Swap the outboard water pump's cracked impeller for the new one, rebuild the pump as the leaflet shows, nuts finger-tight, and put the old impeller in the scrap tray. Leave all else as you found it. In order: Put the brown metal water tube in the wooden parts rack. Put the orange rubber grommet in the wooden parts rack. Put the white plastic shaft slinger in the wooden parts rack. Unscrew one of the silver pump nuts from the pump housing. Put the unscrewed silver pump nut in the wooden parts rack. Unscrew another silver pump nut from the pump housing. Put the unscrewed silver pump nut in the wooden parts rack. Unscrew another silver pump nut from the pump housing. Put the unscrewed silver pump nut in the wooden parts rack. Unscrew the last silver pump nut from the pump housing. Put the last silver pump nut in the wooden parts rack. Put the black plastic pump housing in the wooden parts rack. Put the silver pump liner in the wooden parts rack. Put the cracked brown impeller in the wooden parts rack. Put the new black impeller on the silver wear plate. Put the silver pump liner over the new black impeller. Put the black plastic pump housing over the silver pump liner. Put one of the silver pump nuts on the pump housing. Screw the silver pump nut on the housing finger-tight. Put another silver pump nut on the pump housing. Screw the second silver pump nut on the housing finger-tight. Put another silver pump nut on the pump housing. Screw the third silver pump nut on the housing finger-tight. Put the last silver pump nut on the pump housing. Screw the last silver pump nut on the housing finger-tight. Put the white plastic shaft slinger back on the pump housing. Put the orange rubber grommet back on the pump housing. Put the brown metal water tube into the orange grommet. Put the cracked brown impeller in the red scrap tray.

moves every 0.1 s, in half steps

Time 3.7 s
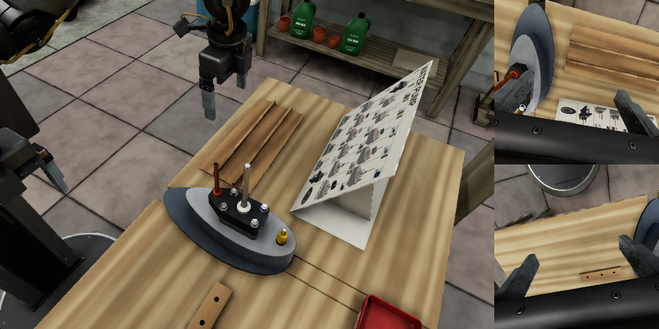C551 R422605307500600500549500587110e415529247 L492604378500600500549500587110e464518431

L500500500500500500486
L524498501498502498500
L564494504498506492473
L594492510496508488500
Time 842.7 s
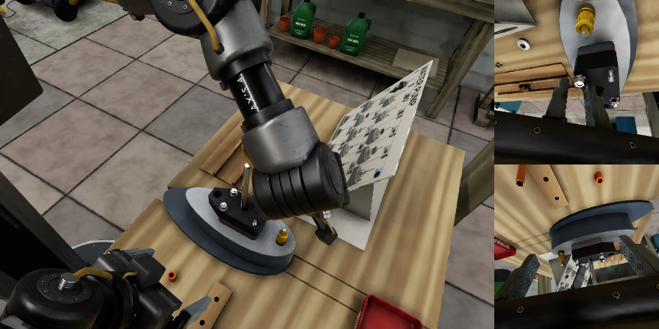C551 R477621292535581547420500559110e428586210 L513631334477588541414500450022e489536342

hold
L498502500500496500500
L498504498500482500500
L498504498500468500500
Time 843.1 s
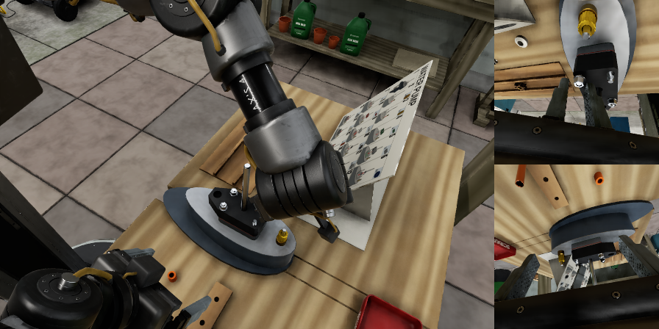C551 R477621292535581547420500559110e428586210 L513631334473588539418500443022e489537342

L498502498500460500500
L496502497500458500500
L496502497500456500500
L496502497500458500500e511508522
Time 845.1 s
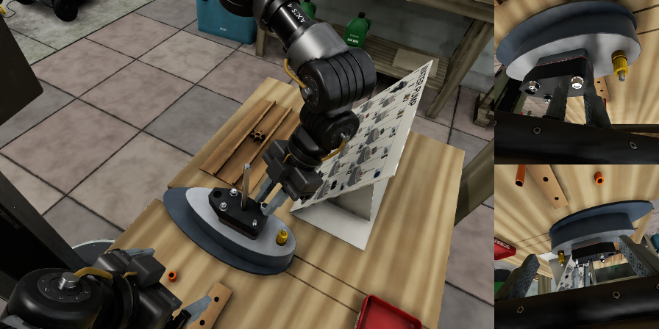C551 R477621292535581547420500559110e428586210 L513632332459588477551500414022e500546389

L500498498498458500500
L500498500500458500500
L500500500500458500500
L500500498500458500500
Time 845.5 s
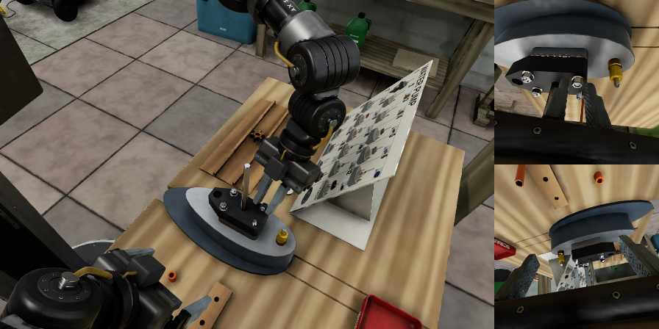C551 R477621292535581547420500559110e428586210 L513632332468588466574500432022e499551401

L500500500498458500500
L500500500498460500500
L500500500500474500500
L500500500
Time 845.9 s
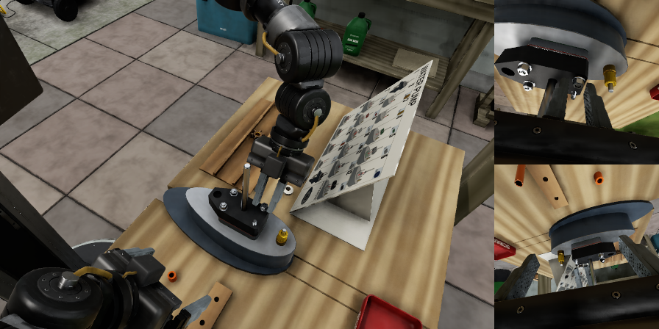C551 R477621292535581547420500559110e428586210 L513632332477588459587500451022e497555410

hold
hold
hold
L500500500500500500478
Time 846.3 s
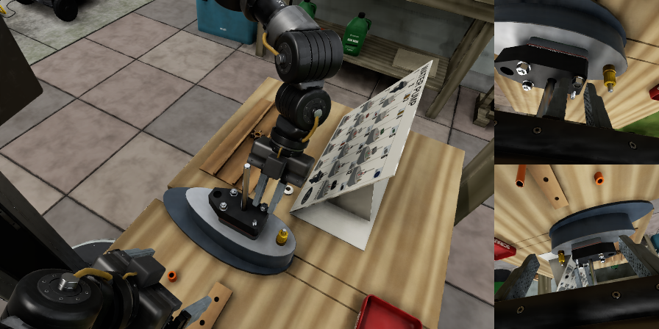C551 R477621292535581547420500559110e428586210 L513632331477588459587500451022e497555410

hold
L500500500
hold
L498500500500502500500
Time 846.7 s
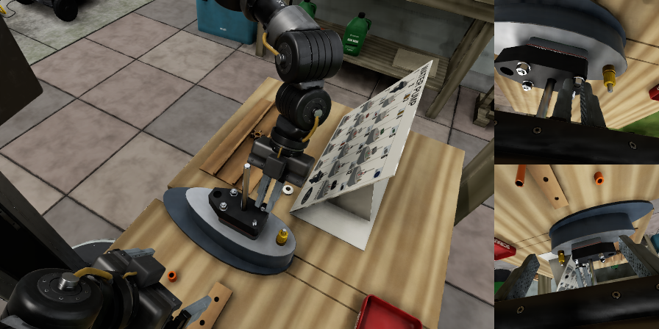C551 R477621292535581547420500559110e428586210 L513632331477588459587500451012e497555410

L498500500500516500500
L498500500500532500500
L498500500500542500500
L498500500500542500500
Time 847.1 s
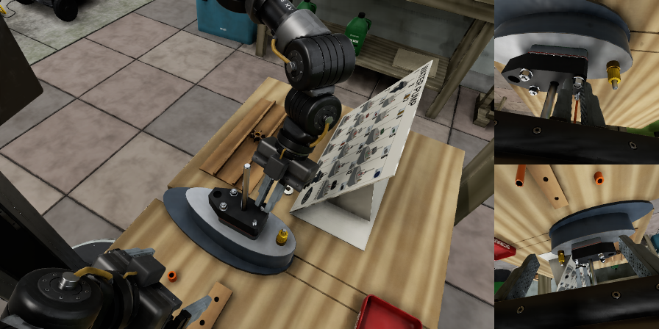C551 R477621292535581547420500559110e428586210 L513632332468588465574500433012e498553404

L498500500500542500500
L500500500500542500500
L500500502500542500500
L500500500500542498500
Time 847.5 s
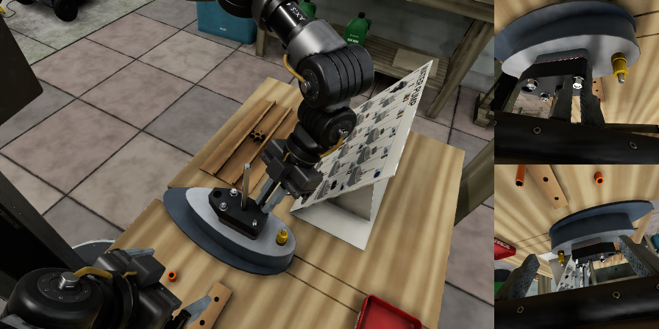C551 R477621292535581547420500559110e428586210 L512632332459588476551501414012e500549392

L498500500500542498500e502466436
L498500500498542498500
L498500502498542500500
L500500502500542500500
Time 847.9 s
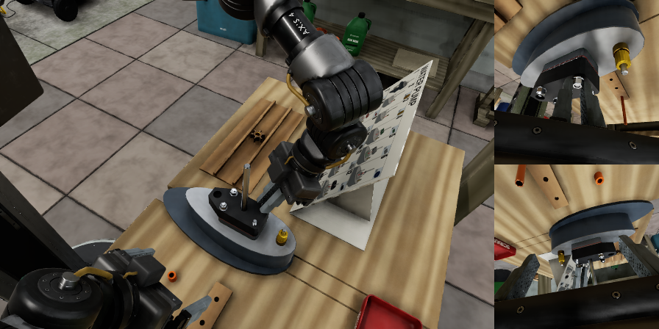C551 R477621292535581547420500559110e428586210 L512632332454588489523500403012e500543379

L500500502500542500500
L500500502500542498500
L500502502500542498500
L500502502500542500500
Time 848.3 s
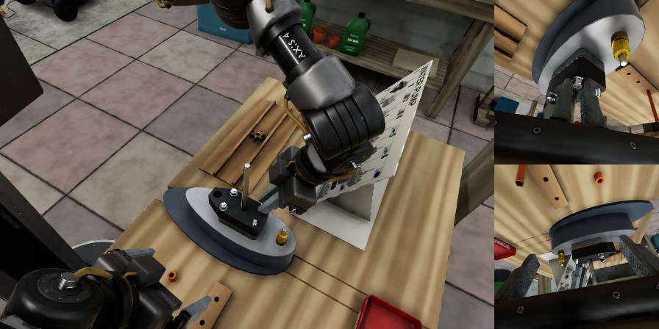C551 R477621292535581547420500559110e428586210 L512632333453588503494500400012e497541365

L500502502500542500500
L500502502500542500500
L500502502500542500500
L500502502500542498500
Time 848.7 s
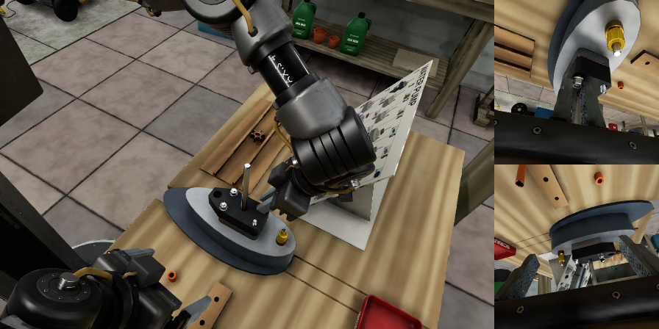C551 R477621292535581547420500559110e428586210 L512632333456588517465500406012e494539354

L502502502500542498500
L502502502500542500500
L502500502500542500500
L502500502500542500500
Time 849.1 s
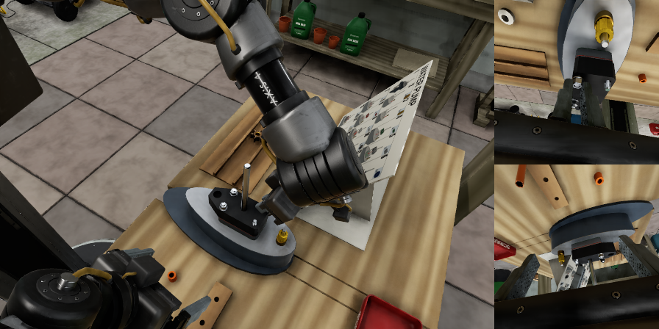C551 R477621292535581547420500559110e428586210 L513632333463588529438500421012e491540346

L501500504500542500500
L503502505500542500500
L503502505500542500500
L503502505500540500500
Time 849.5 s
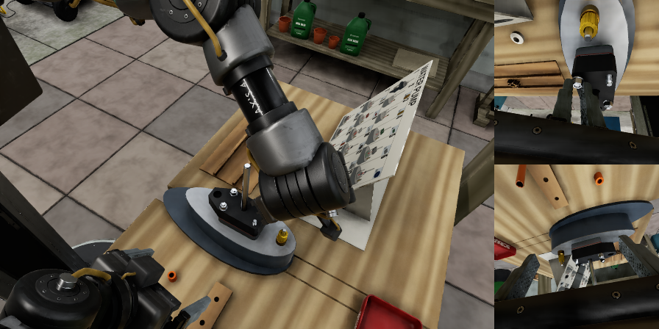C551 R477621292535581547420500559110e428586210 L513632333473588539418500443012e489539342

L501502504500526500500
hold
hold
hold
L502502502500498500514
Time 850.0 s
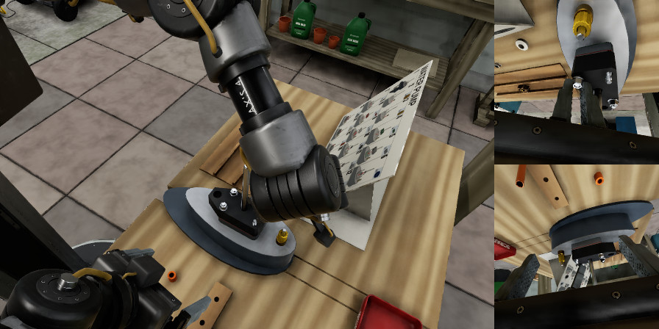C551 R477621292535581547420500559110e428586210 L513632334476588541414500450012e488537342

L502502502500498500510
hold
hold
hold
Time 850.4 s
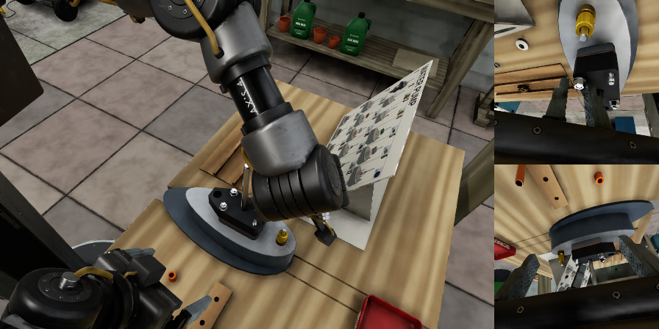C551 R477621292535581547420500559110e428586210 L513632334476588541414500449022e488537342

hold
L498498500500492500500
L498498500500476500500
L500500500500462500500
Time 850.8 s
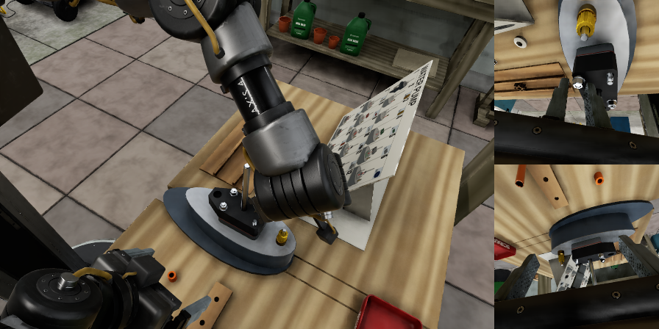C551 R477621292535581547420500559110e428586210 L513632334474588539418500443022e489538342

L498500500500458500500
L498502500500458500500
L496500497500458500500
L498500498500456500500e512502524
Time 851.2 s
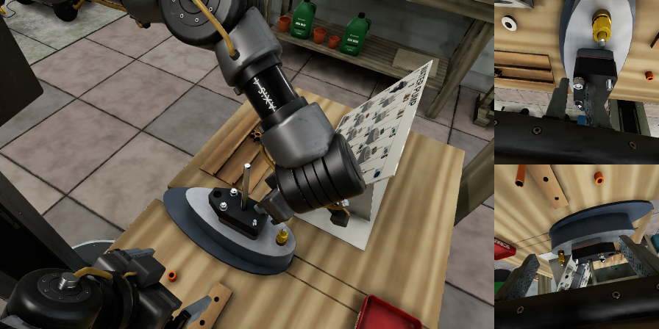C551 R477621292535581547420500559110e428586210 L513632333463588529438500422022e491541345

L498500498500458500500
L498500500500458500500
L498500498498458500500
L500498500498458500500e517498549
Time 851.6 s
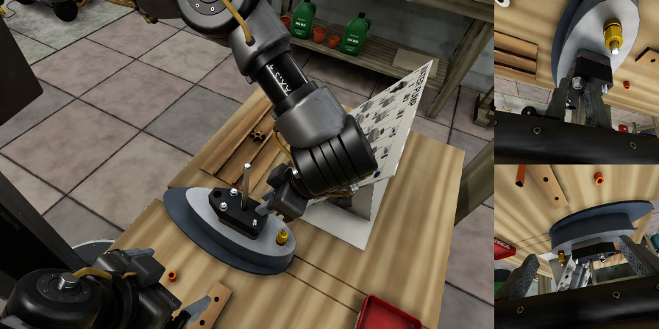C551 R477621292535581547420500559110e428586210 L512632333456588517464500407022e494542352

L500498498500458500500e517492549
L498500498500458500500
L496502497500458502500
L500496498498458500500
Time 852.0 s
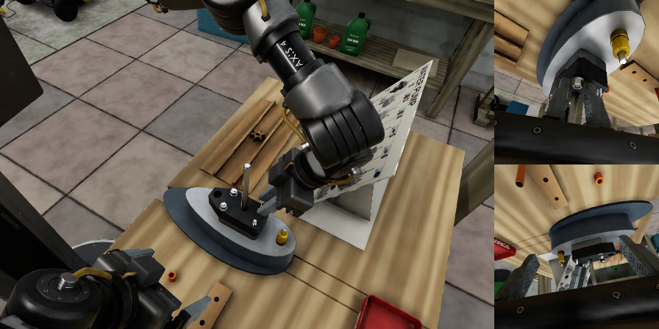C551 R477621292535581547420500559110e428586210 L512632333453588503493500400022e497542363

L500500500500458500500
L500500500500458500500e510502566
L498500498500458500500
L501498496498458500500
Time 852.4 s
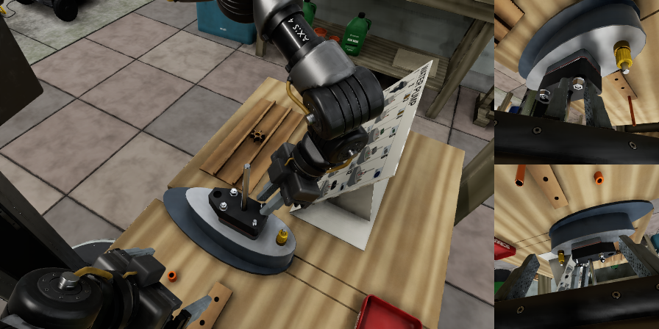C551 R477621292535581547420500559110e428586210 L512632332454588490523500403022e499543376

L500500498498458500500
L502500498500458500500
L500500498500458500500
L500500498500458500500
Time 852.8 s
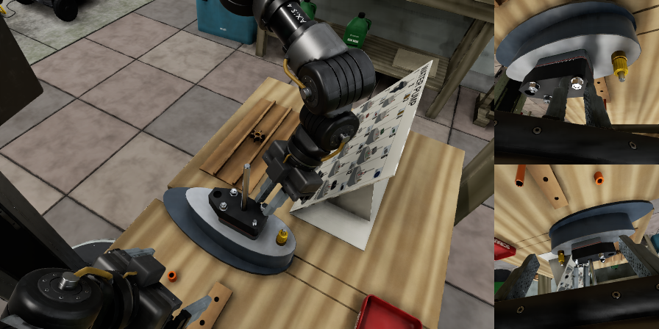C551 R477621292535581547420500559110e428586210 L513632332460589477550500414022e500547390

L500500500500456500500
L500500498498458500500
L498500500498458500500
L500500498498458502500
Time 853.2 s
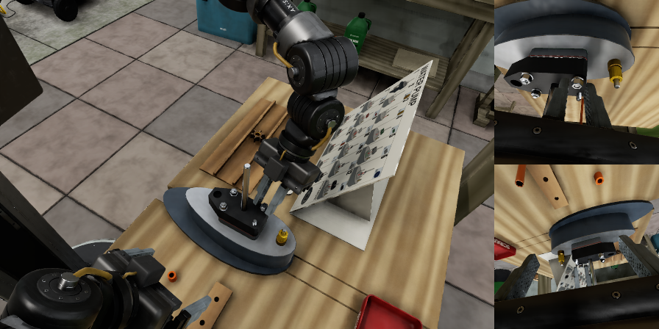C551 R477621292535581547420500559110e428586210 L513632332469588465574500433022e498551403

L500500498500458502500
L502500498500466500500
hold
hold
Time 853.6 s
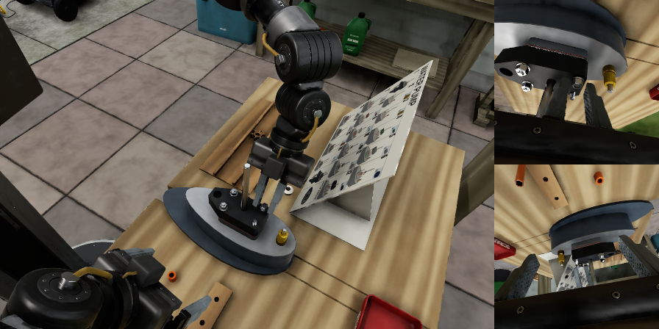C551 R477621292535581547420500559110e428586210 L513632331477588459587500451022e497554410

hold
L498500500500500500478
L498500500
hold
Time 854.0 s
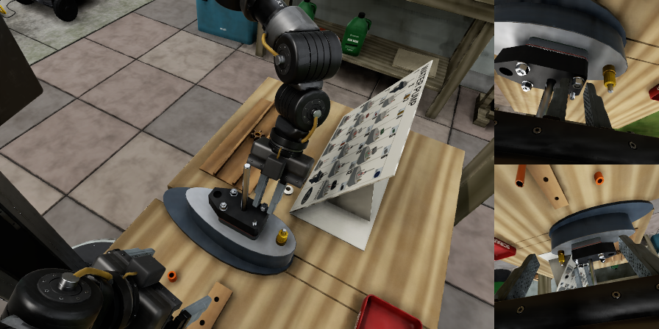C551 R477621292535581547420500559110e428586210 L513632331477588459587500451014e497555410

hold
hold
hold
L498500500500510500500
L498500500500526500500
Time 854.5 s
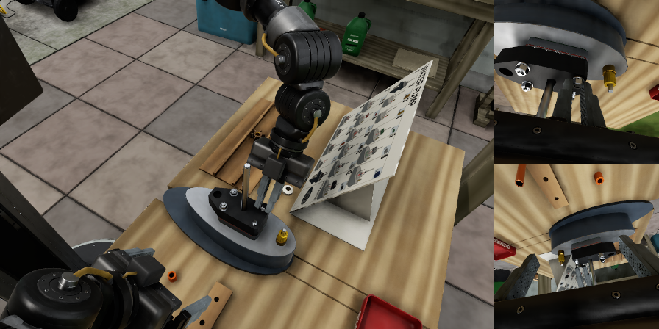C551 R477621292535581547420500559110e428586210 L513632331476588459586500449012e497554410

L498500500500538500500
L498500502500542500500
L498502502500542500500
L500500502500542500500
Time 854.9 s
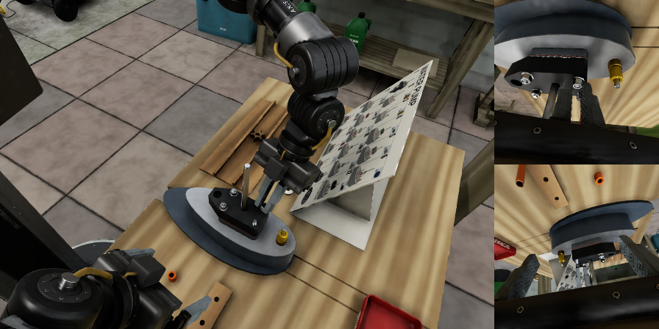C551 R477621292535581547420500559110e428586210 L512632332466588467569500427012e499551400

L500500502500542500500
L500500502500542500500
L500500502500542498500
L500500502500540498500
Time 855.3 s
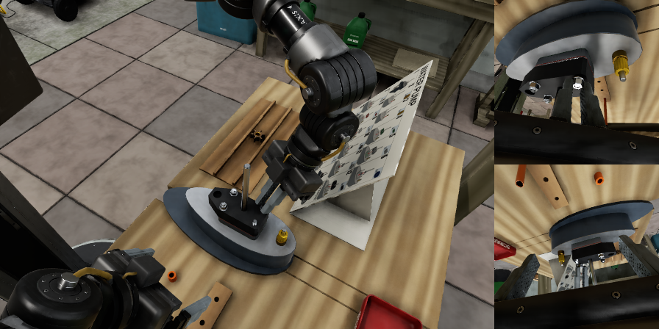C551 R477621292535581547420500559110e428586210 L512632332457588479544500410012e500547387

L502500502500542498500
L502500502500542498500
L502498502500542498500
L502498502500542498500
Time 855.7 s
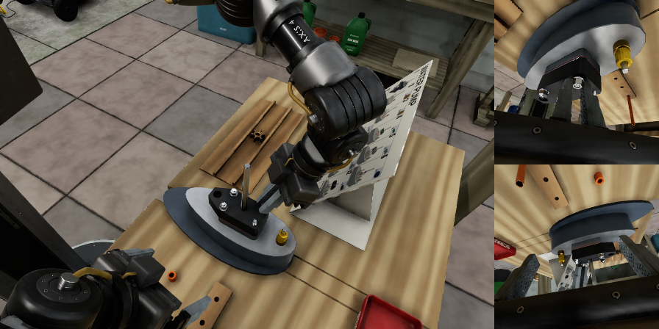C551 R477621292535581547420500559110e428586210 L512632332453588492516500401012e499544373

L502498502500542498500
L502498502500542498500
L502500500500542500500
L502500500500542500500
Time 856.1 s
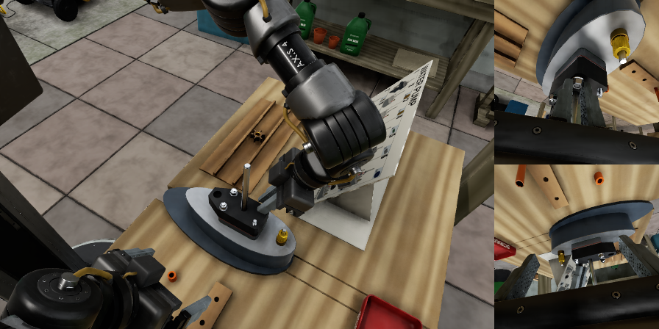C551 R477621292535581547420500559110e428586210 L512632333453588507486500401012e496542360

L502500500500542498500
L502500500500542498500
L502498500500542500500
L502498500498544500500
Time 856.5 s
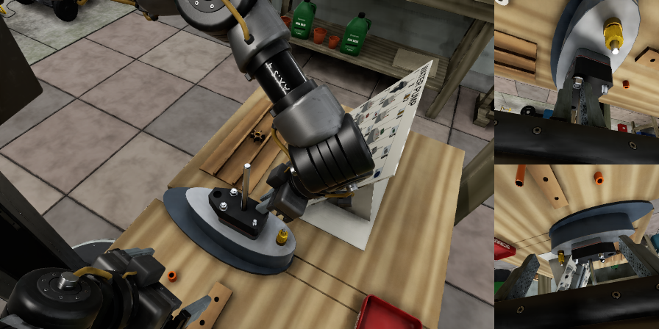C551 R477621292535581547420500559110e428586210 L512632333457588520458500409012e493540350

L504498501498542500500
L504498503500542500500
L504498503500542500500
L504500503500542498500
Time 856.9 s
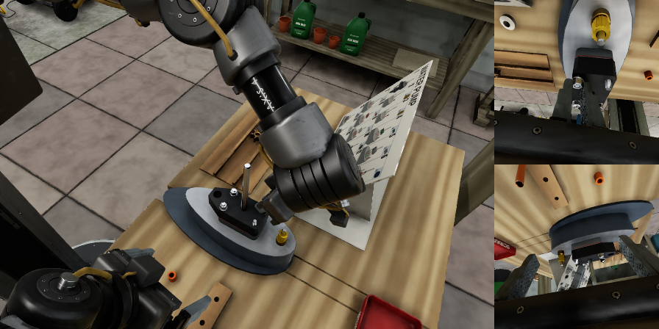C551 R477621292535581547420500559110e428586210 L512632333465588532433500426012e490540344

L504500503500542498500
L504498503500542500500
L504498503500534500500
hold
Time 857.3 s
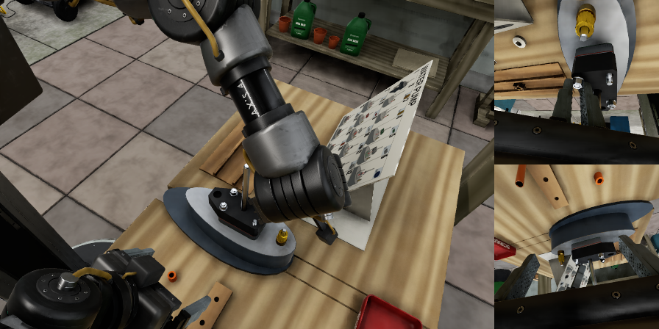C551 R477621292535581547420500559110e428586210 L513632334475588540415500448012e488538342

hold
hold
L502498500500500500515
L502498500500500500510
